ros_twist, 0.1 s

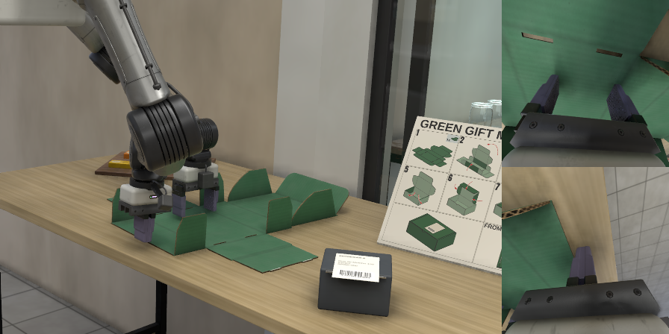R 199 -163 27, -7 -1 -100, -99 -12 7, 0. L 391 -32 24, 0 0 -100, 99 14 0, 80. Base. Camera -423 -1490 532, 54 81 -24, 84 -54 4

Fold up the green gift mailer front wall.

right_twist: {linear: {x: 0.000, y: 0.000, z: 0.000}, angular: {x: 0.00, y: 0.00, z: 0.00}}
right_gripper: {position: 0.000}
left_twist: {linear: {x: 0.000, y: 0.000, z: 0.000}, angular: {x: 0.00, y: 0.00, z: 0.00}}
left_gripper: {position: 0.080}
cmd_vel: {linear: {x: 0.000, y: 0.000}, angular: {z: 0.00}}
